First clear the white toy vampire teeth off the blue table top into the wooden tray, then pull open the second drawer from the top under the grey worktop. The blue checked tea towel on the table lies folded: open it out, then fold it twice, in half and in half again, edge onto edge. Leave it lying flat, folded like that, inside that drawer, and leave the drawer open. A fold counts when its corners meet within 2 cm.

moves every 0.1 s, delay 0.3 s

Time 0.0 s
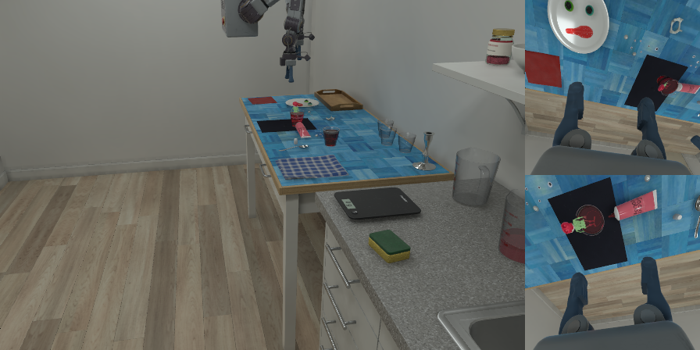C524 R534611776500600500516500401072e545496784 L549599856500600500515500401072e533505897

hold
B500500497
B500498488
B500496477
B500494465
B500493455
B501492445
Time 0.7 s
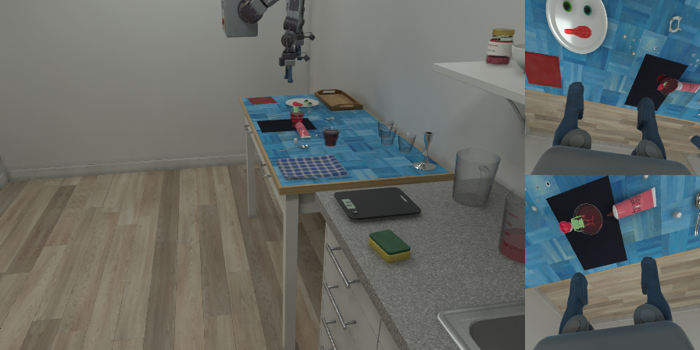C524 R531611774500600500512500401072e543496781 L550599852500600500512500401072e535505894

B501490437
B502489431
B502488427
B503488423
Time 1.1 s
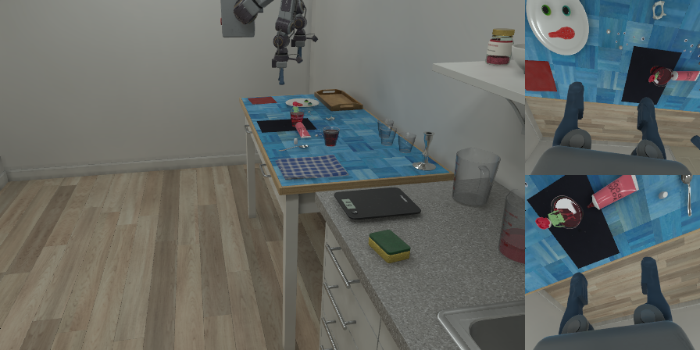C524 R520611762500600500496500400072e532496767 L551599836500600500496500400072e542505880

B503488422
B504488423
B504488426
B503489429
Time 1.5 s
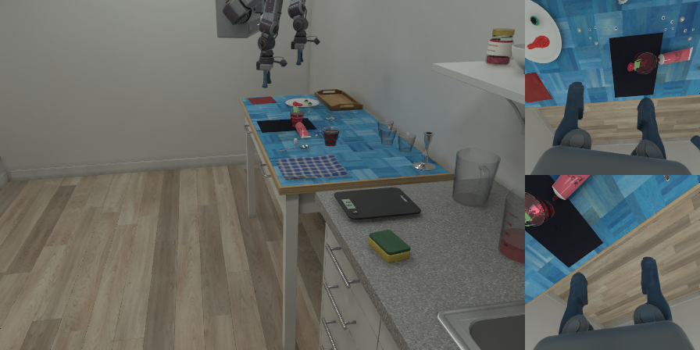C524 R502611747500600500473500404072e515496750 L548599813500600500473500404072e550505858

B503490435
B503491443
B503493452
B502494462
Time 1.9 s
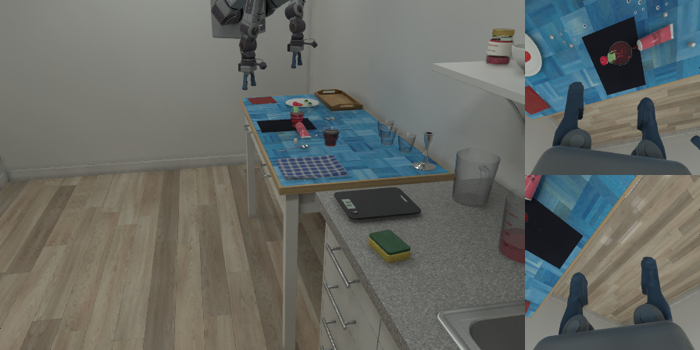C524 R482611738500600500453500412072e495496738 L542599792500600500453500412072e553505836

B501496473
B501498485
hold
hold
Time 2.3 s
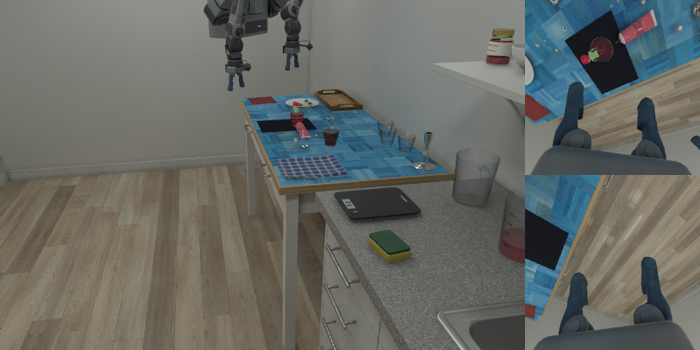C524 R470611735500600500443500418072e484496733 L536599782500600500443500418072e553505823

hold
hold
hold
R500503500e500503500 L500503500e500503500
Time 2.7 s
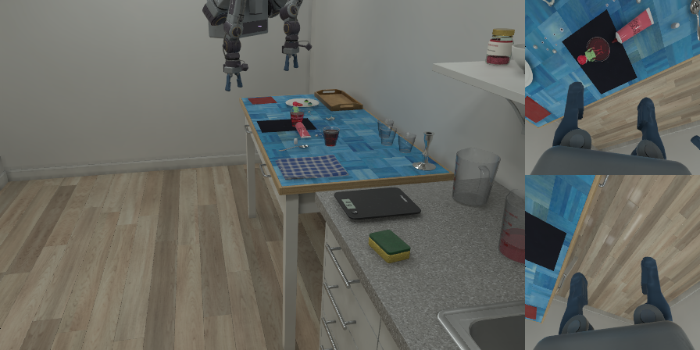C524 R470611735500600500442500418072e483496733 L536599781500600500442500418072e553505823

R500510500e500510500 L500510500e500510500
R500519500e500519500 L500519500e500519500
R500527500e501527499 L500527500e500526499
R500533500e502534496 L500533500e500531498
R500532500e502533497 L500532500e500530498
R500530500e501530498 L500530500e500529499
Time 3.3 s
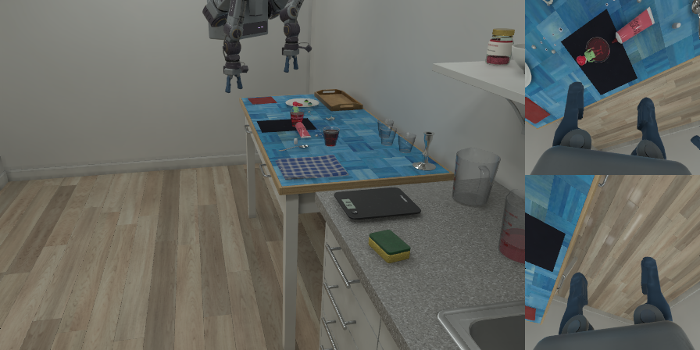C524 R470615735500600500442500418072e483502733 L536603781500600500442500418072e553510822

R500528501e500528499 L500528500e500528500
R500527501e499527500 L500527500e500527500
R500527500e499527500 L500527500e500527500
R500526500e499526501 L500526500e500527500
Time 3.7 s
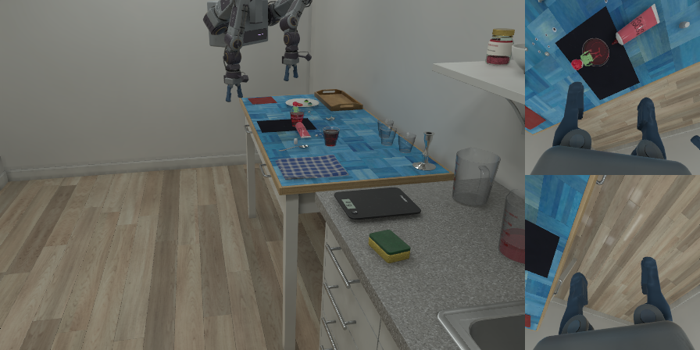C524 R470625735500600500442500418072e484512732 L536613781500600500442500418072e553520822

R500523500e499523503 L500523500e500525502
R500516500e498515505 L500516500e500519503
hold
L500503500
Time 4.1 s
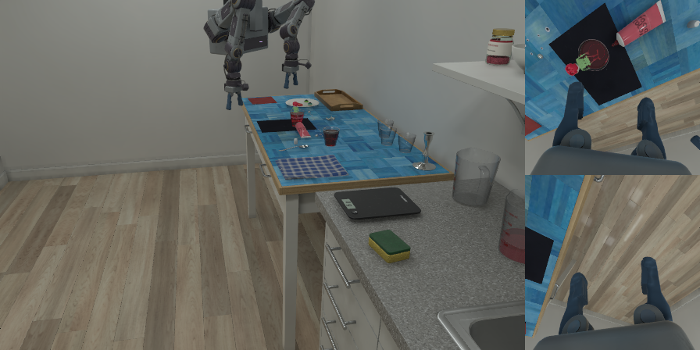C524 R470634735500600500442500418072e484521732 L536622781500600500442500418072e553529822

hold
hold
hold
L510504506500493500500
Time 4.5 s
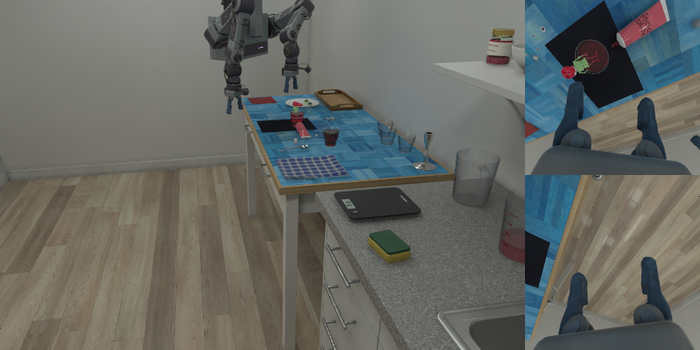C524 R470637735500600500442500418072e483522733 L536625781500600500442500418072e553531823

L522509512500485500495
L536514520500476500500
L545518526500470500492
L551520530500465500500
L554521531500463500495
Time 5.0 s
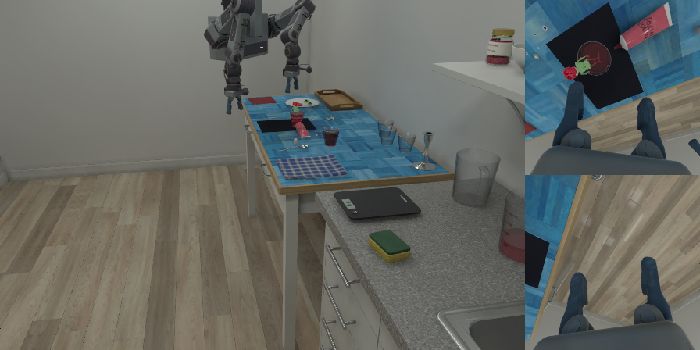C524 R470637735500600500442500418072e483523733 L540626783500600500450500413072e557533826

L554521532500463500500
L554521531500463500497
L554521532500463500500
L555521532500463499497
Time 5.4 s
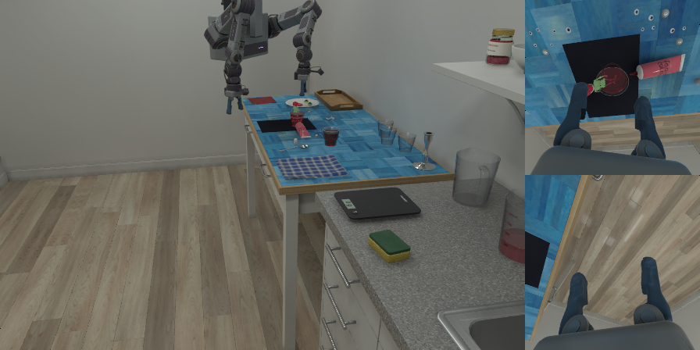C524 R470637735500600500442500418072e483523733 L557633793499600500487500401062e567538836

L554521532501464499500
L552523530501465499500
L543530525500471499500
L531538518500479499500
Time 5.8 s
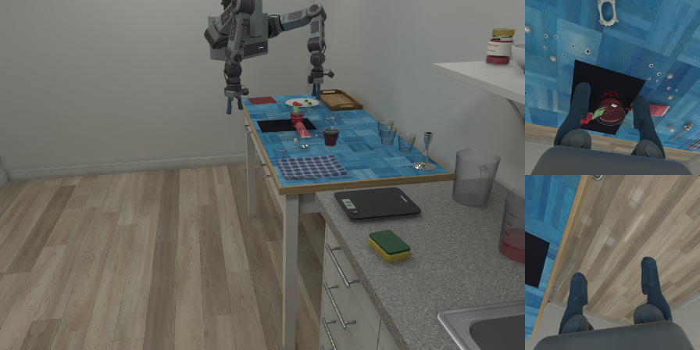C524 R470637735500600500442500418072e483523733 L574640803499600500529500404056e574544846

L518540510500488500500
L508536505
L503524501499498499500
L500513500
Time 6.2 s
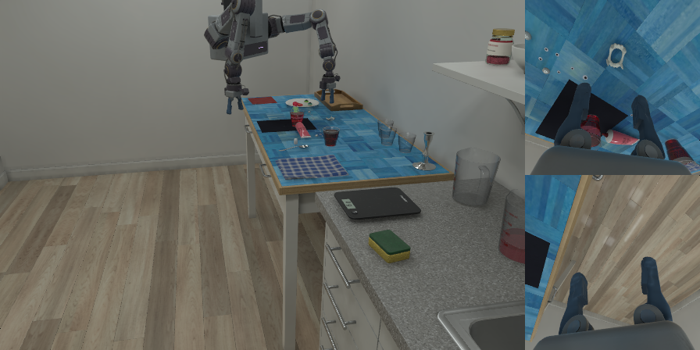C524 R470637735500600500442500418072e483523733 L588650811499600500558501418056e576553849

hold
hold
hold
hold
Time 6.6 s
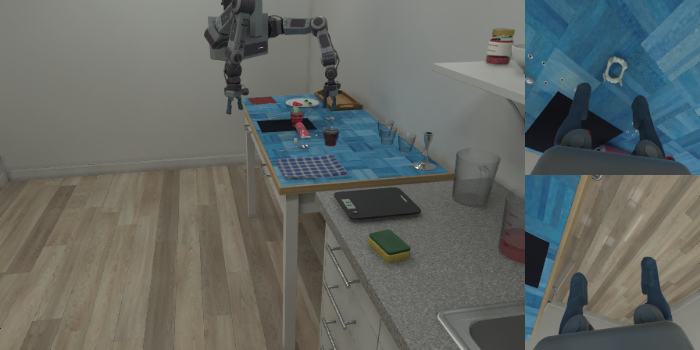C524 R470637735500600500442500418072e483523733 L589658812500600500560500420056e576557848

L500511499500504500500
L500522499500507500500
L499528499500508500500
L499527500500506500500
L499524500500504500500
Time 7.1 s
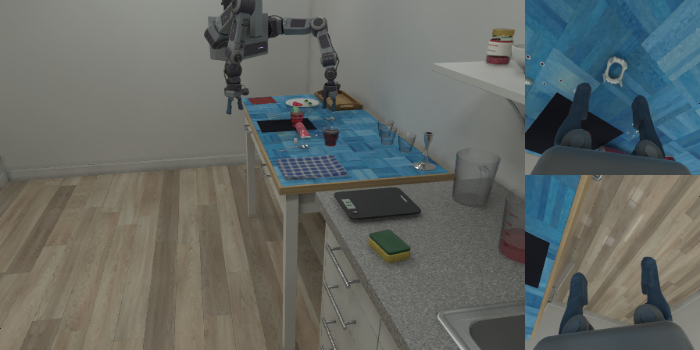C524 R470637735500600500442500418072e483523733 L589660812500600500559500419056e576559847

L500521500
L500515500
hold
hold
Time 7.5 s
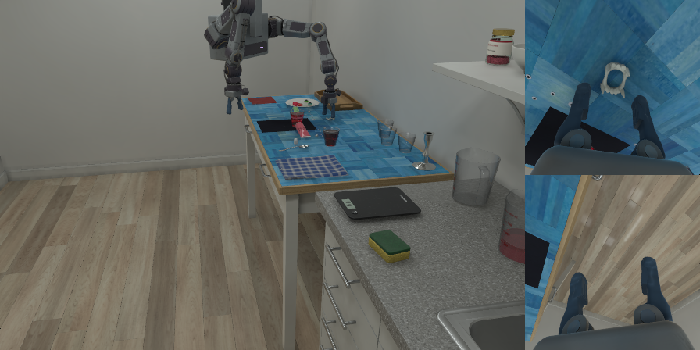C524 R470637735500600500442500418072e483523733 L589668812500600500553500415056e575566844

L500500500500500500461
hold
hold
hold
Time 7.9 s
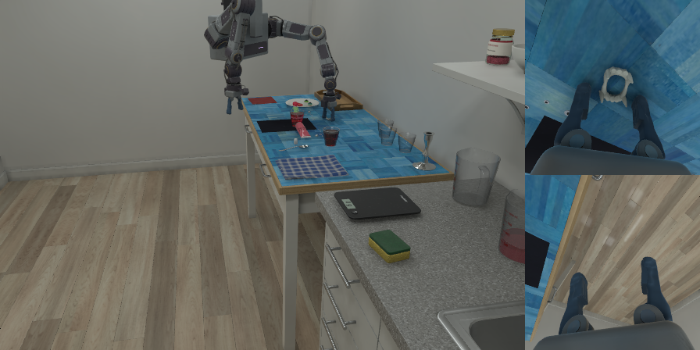C524 R470637735500600500442500418072e483523733 L589671812500600500553500415056e574567844

hold
hold
hold
hold
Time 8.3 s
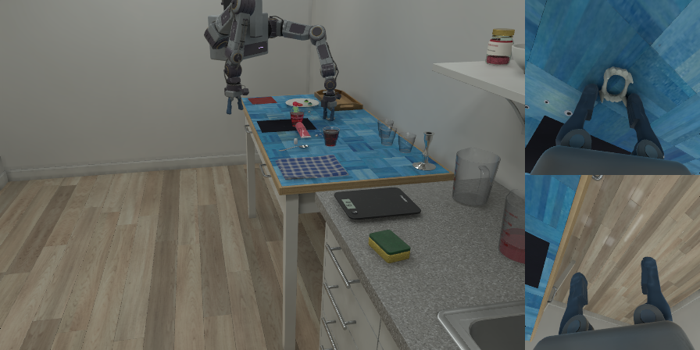C524 R470637735500600500442500418072e483523733 L589671812500600500553500415035e574567844

hold
hold
L500488500
L500474500
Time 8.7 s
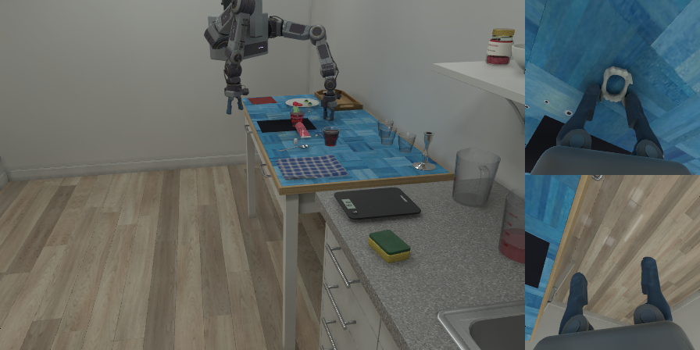C524 R470637735500600500442500418072e483523733 L589671812500600500553500415033e574567844

L501458501e507468514
L502449504500501500500e507462520
L505450512500504500500
L509457522500507500500
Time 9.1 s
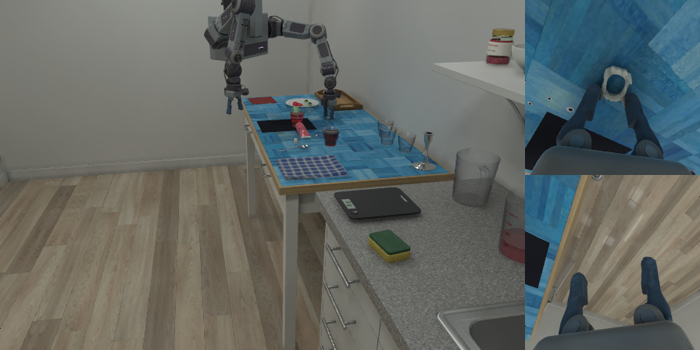C524 R470637735500600500442500418072e483523733 L589666812500600500553500415033e576562846

L514471536501511501500
L519484548501514501500
L522493556501517501500
L524497560500518500500
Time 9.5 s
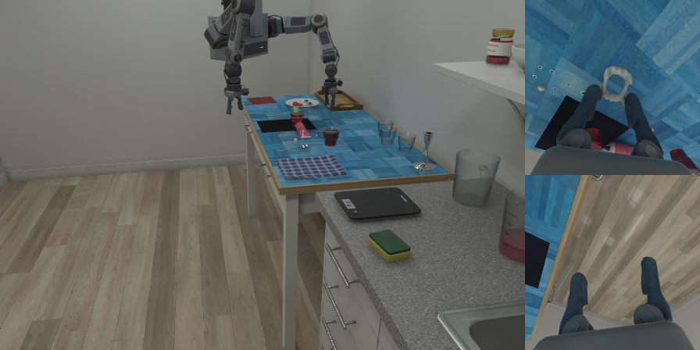C524 R470637735500600500442500418072e483523733 L590651816501600499549499413033e577550855

L525499562500519500500
L525500563500519500500
L524500563501519500500
L524500562501519500500
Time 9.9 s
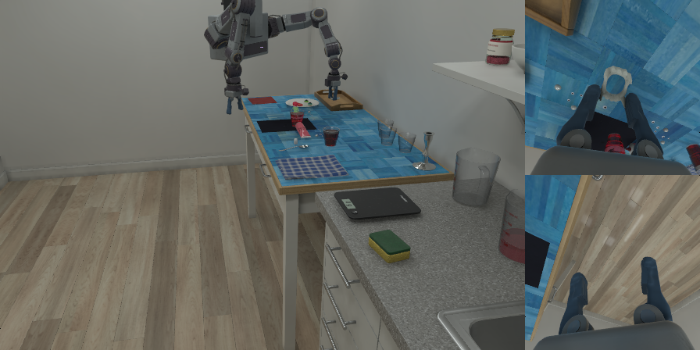C524 R470637735500600500442500418072e483523733 L598648834500600500531500405033e578546868

L525500562501519499500
L524502561500518500500
L522509555500516500500
L518517545500513500500
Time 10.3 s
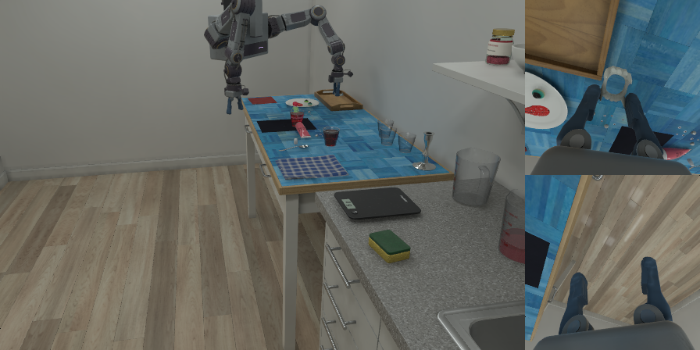C524 R470637735500600500442500418072e483523733 L605648855499600500510500400033e576545879

L511525529500509499500
L505529515
L502522505
hold
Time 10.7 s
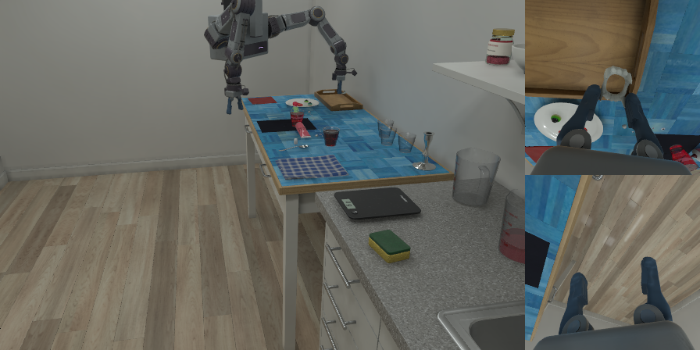C524 R470637735500600500442500418072e483523733 L612651873499600500492500400032e576549883

L500504499
hold
L499501500
hold
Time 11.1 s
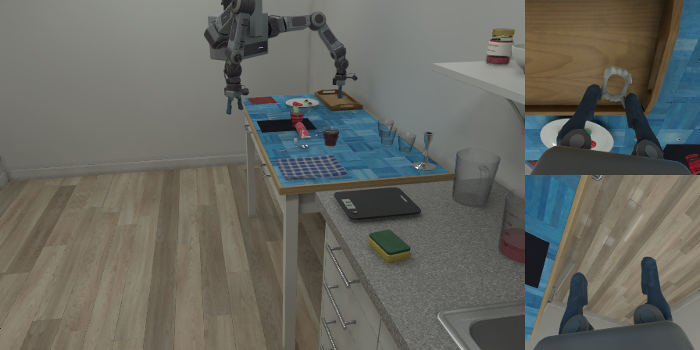C524 R470637735500600500442500418072e483523733 L613658875500600500489500401032e577553883

L500506500
L500516500
L500523500
L500523500
L500520500
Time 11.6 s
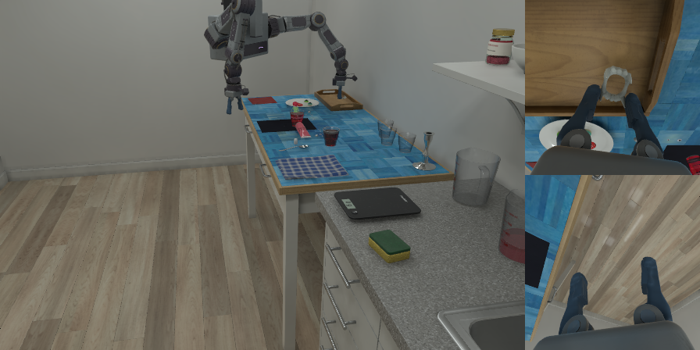C524 R470637735500600500442500418072e483523733 L613659875500600500489500401032e577555882

L500516500
L500512499
L500507500
hold
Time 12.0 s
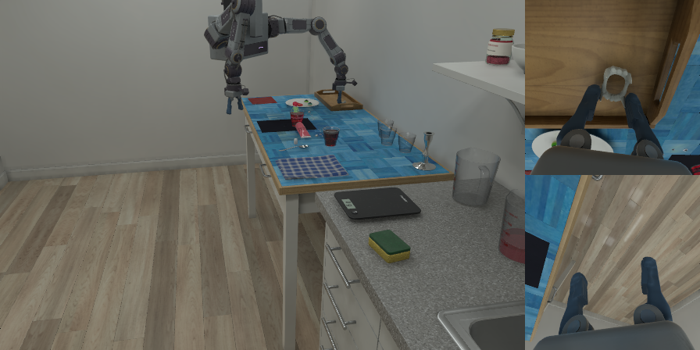C524 R470637735500600500442500418072e483523733 L613666875500600500489500401032e578561880

L500501500
hold
hold
L500501500500500500520
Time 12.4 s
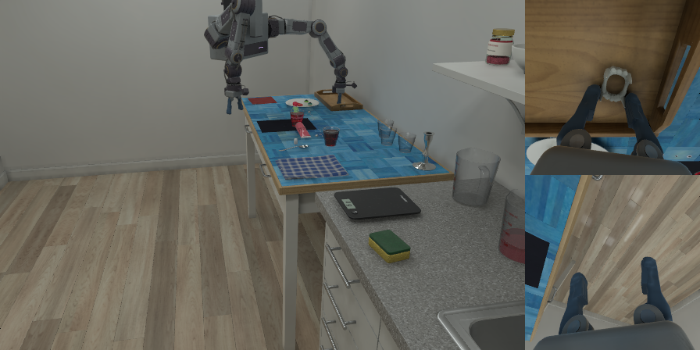C524 R470637735500600500442500418072e483523733 L613668875500600500489500401032e578563879

hold
hold
hold
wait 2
R503496499 L500492500
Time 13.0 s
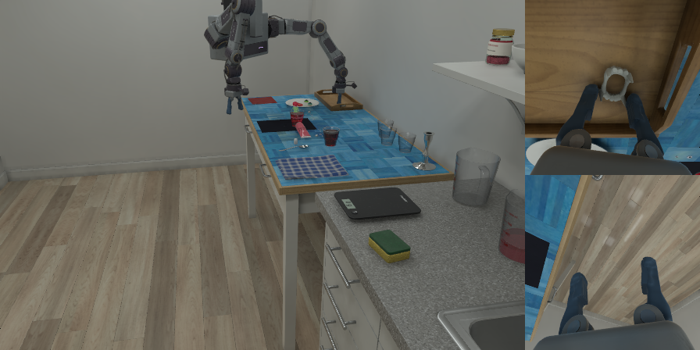C524 R470637735500600500442500418072e483523733 L613669875500600500489500401046e578563879

R507490498e524496525 L500479500
R515480497e543496549 L500462500
R522472496e538489557 L499448500501501501500e494458517
R527468496500501500500 L495440496501503501500
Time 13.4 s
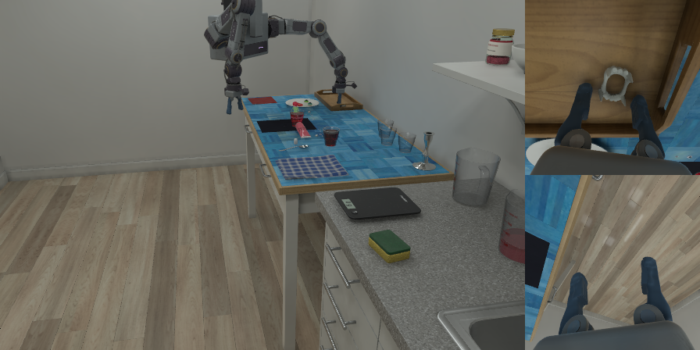C524 R470636735500600500442500418072e485522735 L613667875500600500489500401053e578561880

R527467495500504500500 L488440490500506501500
R525468495500506500495e487471532 L479444482500510501500
R524470495500509500500e479471523 L471449475500514501500
R522471495500511500491e477474519 L464453469501517501503
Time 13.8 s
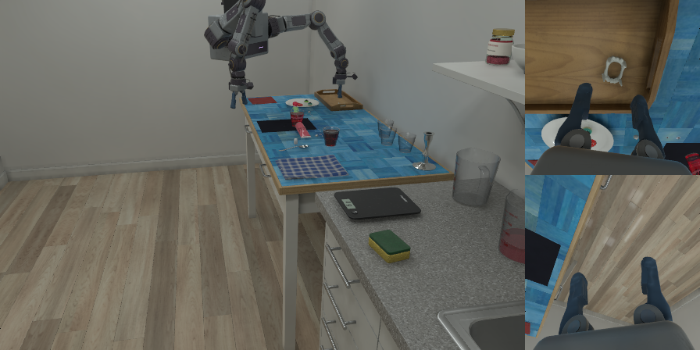C524 R477628734500600500442500419072e494516753 L612651874500600500488500401053e575546886

R522472495500512500500 L459456466501520501500
R521473496500513499496 L457458464501521501500
R521473496500513499500 L456459463501522501500
R521474496500513500496 L456459463500522501500
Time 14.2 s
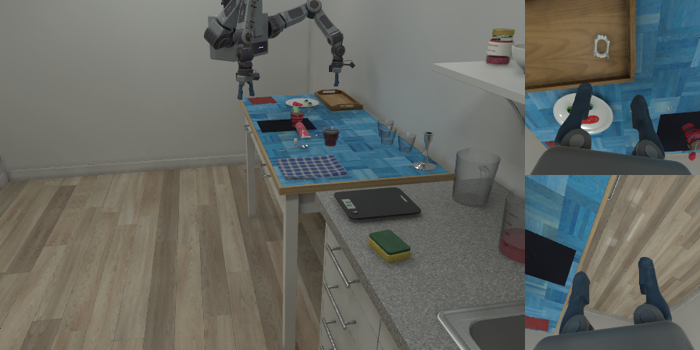C524 R485618732500600500434500425063e487508761 L603634865500600500472500404053e569532888

R521474496500513500500 L456459463500522501500
R521474496500513500496 L456459463500521501503
R521473495500513500500 L456459463501521501500
R521473495501513500496 L456459462501522501500e478473486
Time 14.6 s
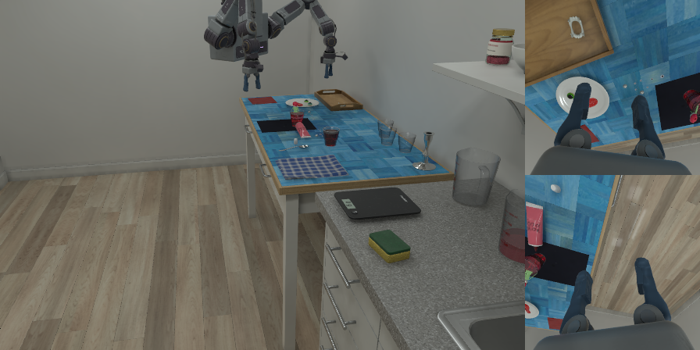C524 R492609731500600500423500436055e483504767 L589620853501600500450500414056e563521886

R521474495500513500500 L456459463501522501500
R518476496500512499500 L459462466500520501500
R516480497500510499500 L465468471500517501500
R511486498500507500500 L475478480500512501500
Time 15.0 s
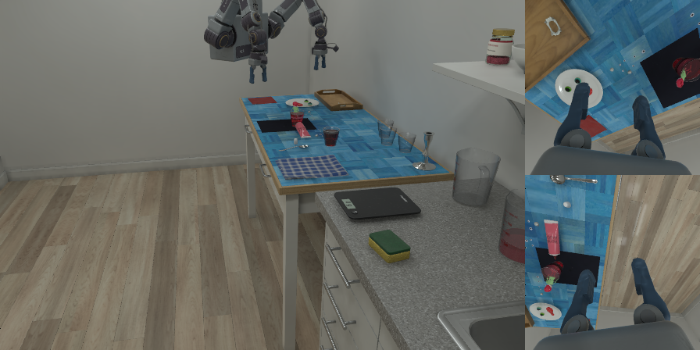C524 R499600730500600500415500448048e480502771 L575607840500600500430500428059e556511881

R507492499500504500500 L486488488
hold
R501499500 L498498498
L499499499500501500500
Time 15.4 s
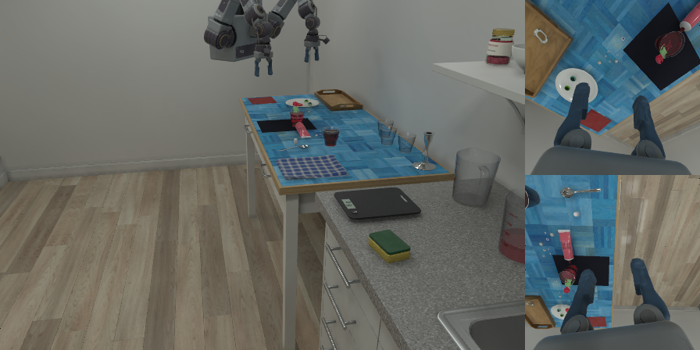C524 R504594729500600500409500458048e478501772 L565597831500600500419500442059e550506878

L500500500
hold
hold
L500500500 B500498501
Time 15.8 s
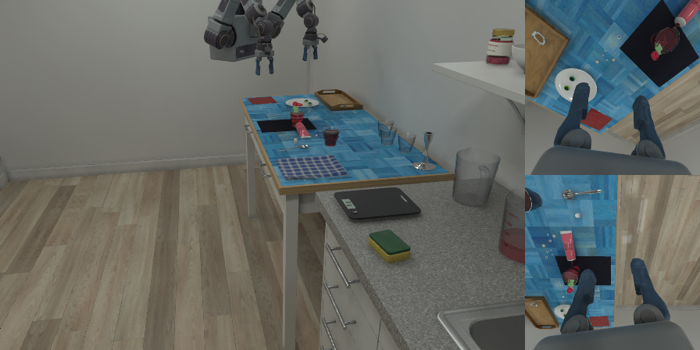C524 R504593729500600500409500458048e478501772 L564596830500600500418500443059e550506878

B501494501
B503489502
B504485503
B504480504
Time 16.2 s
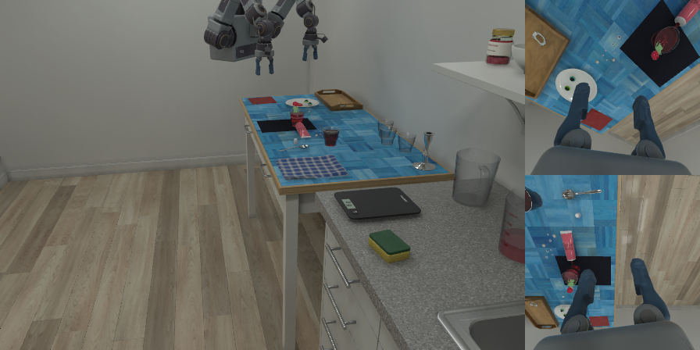C524 R504593728500600500409500458048e478501771 L563596830500600500418500443059e549506877

B505476505
B506472506
B508468507
B508464508
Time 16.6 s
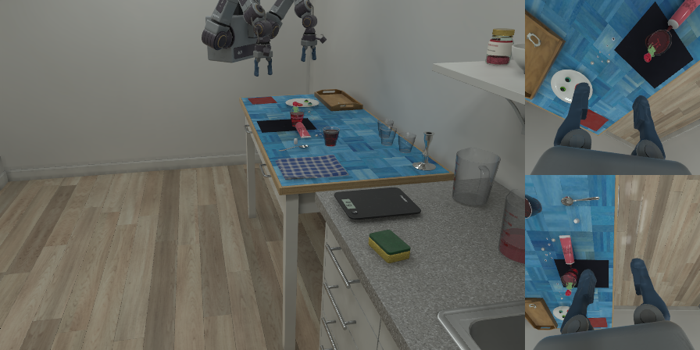C524 R502593720500600500410500457048e475501763 L560596823500600500418500442059e546506870

B509460508
B510456509
B511453510
B512449510
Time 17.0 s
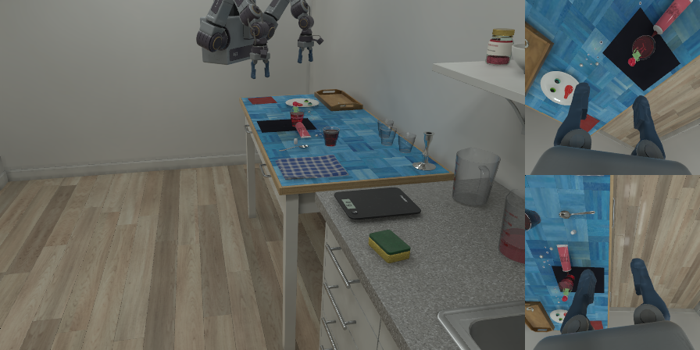C524 R498593706500600500411500455048e471501748 L554596810500600500420500440059e539506857

B512446511
B513444512
B514441513
B514438513
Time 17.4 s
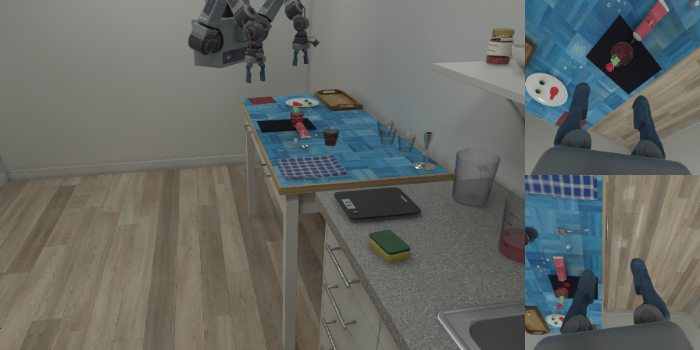C524 R494593686500600500412500452048e465501727 L546596792500600500422500438059e529506838

B514436513
B515434513
B516432514
B517430515
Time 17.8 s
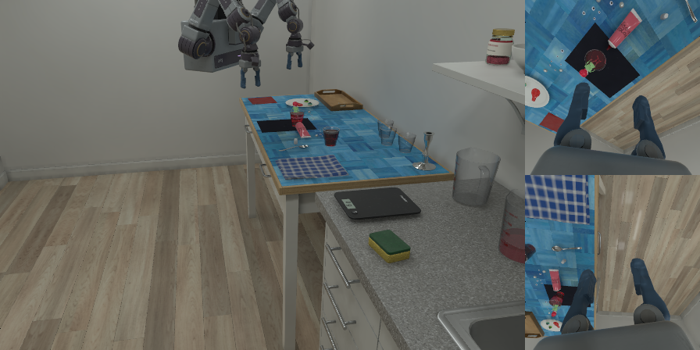C524 R489593662500600500414500449048e458501702 L537596769500600500424500435059e518506815

B517429515
B517428515
B517428515
B517427515
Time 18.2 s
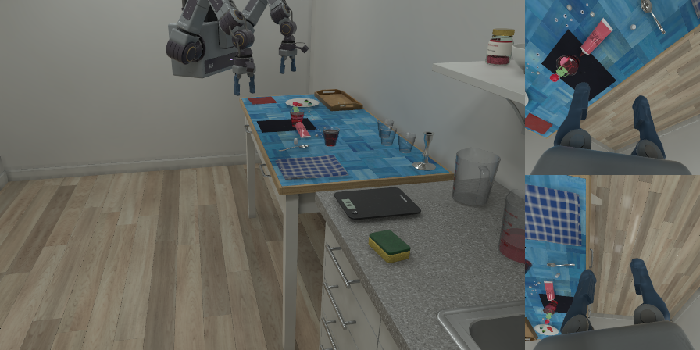C524 R485593634500600500416500445048e453501672 L528596743500600500427500432059e508506788

B517427515
B517427515
B517427515
B517428515
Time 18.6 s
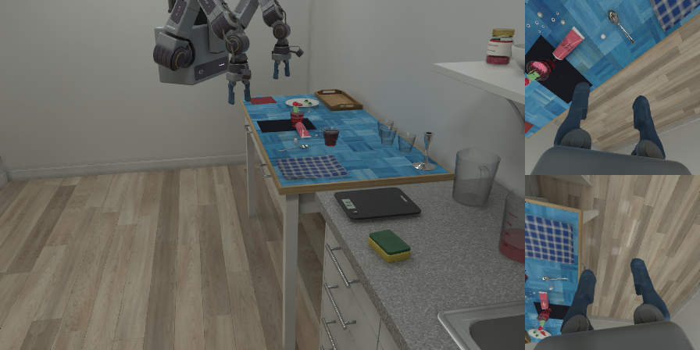C524 R482593604500600500419500441048e448501641 L520596715500600500430500428059e497506759

B516429515
B516430515
B516431514
B516432514
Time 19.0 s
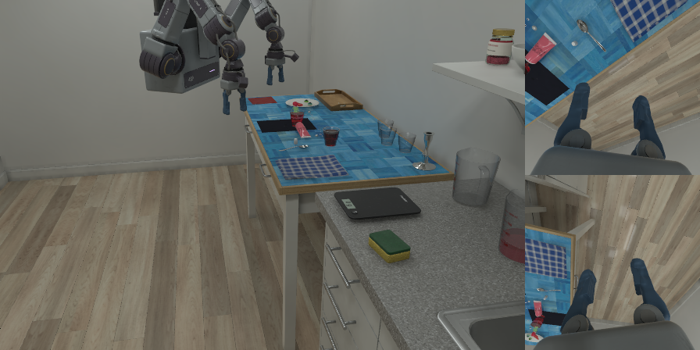C524 R480593574500600500422500438048e444501610 L513596687500600500434500425059e489506730

B515434514
B514437513
B514440512
B514442512
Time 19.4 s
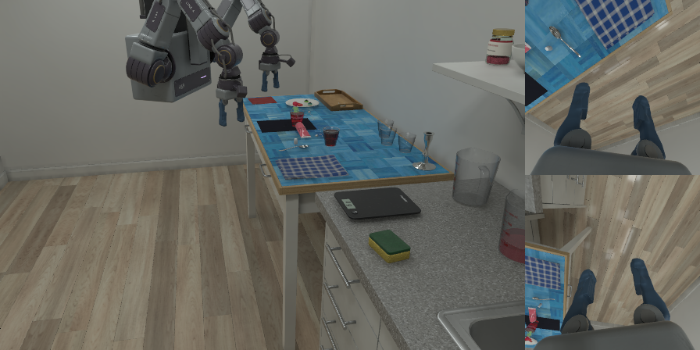C524 R479593547500600500425500434048e442501581 L508596661500600500437500422059e481506703

B513444512
B512447511
B511451510
B510455510
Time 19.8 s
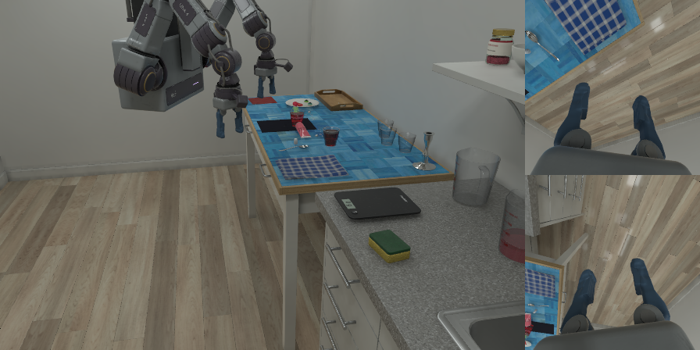C524 R480593523500600500427500432048e442501555 L505596638500600500440500420059e476506679

B510458509
B509462508
B508465507
B507469506
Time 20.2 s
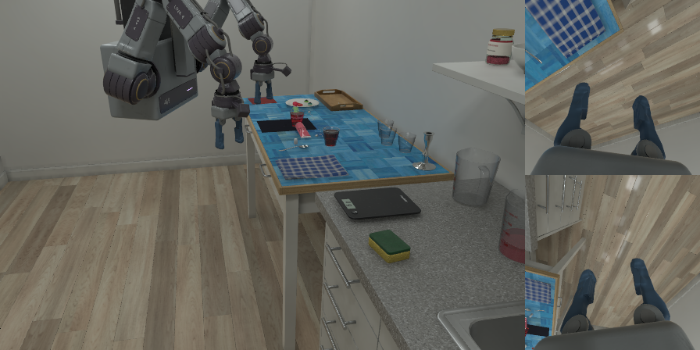C524 R481593504500600500429500430048e442501535 L502596620500600500442500418059e473506660

B506474505
B505478505
B504482504
B503487503
